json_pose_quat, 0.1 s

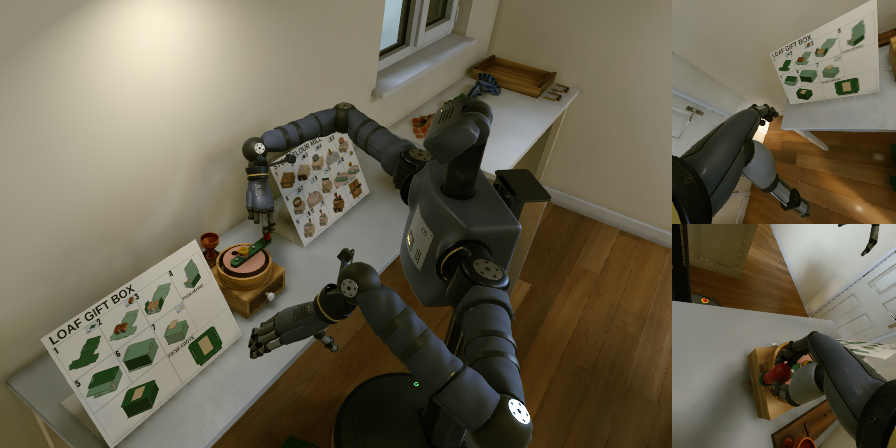R 469 -295 988, 0 -1 -100, -7 100 -1, 22, tips 14 27 124, 24 64 126, 6 64 125, -9 40 58, -21 40 53. L 455 284 1137, 0 0 -100, -98 18 0, 96, tips 15 28 114, 21 -121 114, 4 -122 115, -13 -122 112, -29 -118 91. Base. Camera 545 941 1954, -18 -77 -61, -98 17 7
{"right": {"position": [0.469, -0.295, 0.988], "rotation": [0.002, 0.034, -0.999, 0.006], "gripper": 0.022, "thumb": [0.014, 0.027, 0.124], "index": [0.024, 0.064, 0.126], "middle": [0.006, 0.064, 0.125], "ring": [-0.009, 0.040, 0.058], "little": [-0.021, 0.040, 0.053]}, "left": {"position": [0.455, 0.284, 1.137], "rotation": [0.000, -0.640, 0.768, -0.001], "gripper": 0.096, "thumb": [0.015, 0.028, 0.114], "index": [0.021, -0.121, 0.114], "middle": [0.004, -0.122, 0.115], "ring": [-0.013, -0.122, 0.112], "little": [-0.029, -0.118, 0.091]}, "base": [0.000, 0.000, 0.000]}

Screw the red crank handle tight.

{"right": {"position": [0.469, -0.295, 0.989], "rotation": [-0.001, -0.196, -0.981, 0.000], "gripper": 0.007, "thumb": [0.018, 0.042, 0.120], "index": [0.023, 0.055, 0.123], "middle": [0.006, 0.059, 0.123], "ring": [-0.009, 0.041, 0.057], "little": [-0.021, 0.041, 0.052]}, "left": {"thumb": [0.015, 0.027, 0.114], "index": [0.021, -0.122, 0.114], "little": [-0.029, -0.118, 0.092]}}
